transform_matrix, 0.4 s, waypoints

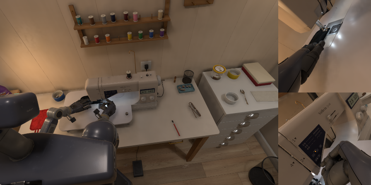R 493 -161 896, 90 36 -25, 37 -93 0, 0, tips 21 44 80, 16 55 127, 6 43 74, -10 40 66, -22 38 60. L 487 30 795, 16 -5 -99, -76 63 -15, 30, tips 56 -104 74, 26 -144 96, 5 -154 99, -18 -145 97, -40 -123 85. Base. Camera -173 -343 1749, 64 -5 -77, -12 -99 -4
right matrix: 0.230 0.368 0.901 0.493 0.090 -0.930 0.357 -0.161 0.969 0.000 -0.247 0.896; gripper: 0.000; thumb: 0.021 0.044 0.080; index: 0.016 0.055 0.127; middle: 0.006 0.043 0.074; ring: -0.010 0.040 0.066; little: -0.022 0.038 0.060
left matrix: -0.633 -0.759 0.156 0.487 -0.772 0.633 -0.054 0.030 -0.057 -0.154 -0.986 0.795; gripper: 0.030; thumb: 0.056 -0.104 0.074; index: 0.026 -0.144 0.096; middle: 0.005 -0.154 0.099; ring: -0.018 -0.145 0.097; little: -0.040 -0.123 0.085
base: 0.000 0.000 0.000

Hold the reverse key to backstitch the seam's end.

right matrix: 0.229 0.368 0.901 0.489 0.089 -0.930 0.357 -0.161 0.969 -0.001 -0.246 0.896; thumb: 0.022 0.044 0.080; index: 0.017 0.048 0.124; ring: -0.010 0.040 0.067; little: -0.022 0.039 0.059
left matrix: -0.633 -0.760 0.146 0.486 -0.772 0.634 -0.047 0.029 -0.056 -0.142 -0.988 0.793; gripper: 0.028; index: 0.027 -0.143 0.097; middle: 0.004 -0.150 0.105; ring: -0.018 -0.145 0.098; little: -0.040 -0.122 0.085
